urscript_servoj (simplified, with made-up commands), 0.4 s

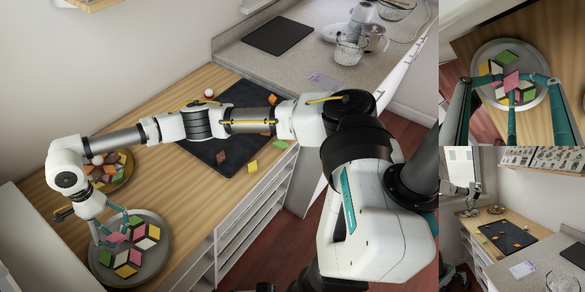R joints 66 20 -62 58 -110 100 -66, 598 -64 63, -19 7 -98, 15 -98 -10, 35, tips 0 -26 199, 20 11 199, -20 12 199. Torso joints 441. Base. Camera 243 302 915, 8 -66 -74, -99 -12 0
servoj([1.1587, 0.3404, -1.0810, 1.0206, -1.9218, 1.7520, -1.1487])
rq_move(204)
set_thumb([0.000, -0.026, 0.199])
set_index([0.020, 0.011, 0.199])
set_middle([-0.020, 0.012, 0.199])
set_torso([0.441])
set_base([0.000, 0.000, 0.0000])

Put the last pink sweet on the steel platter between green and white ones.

servoj([1.1469, 0.3018, -1.0986, 0.9399, -1.9491, 1.6961, -1.1830])
rq_move(226)
set_thumb([0.000, -0.018, 0.198])
set_index([0.015, 0.005, 0.197])
set_middle([-0.014, 0.005, 0.197])
set_base([0.000, 0.000, -0.0001])
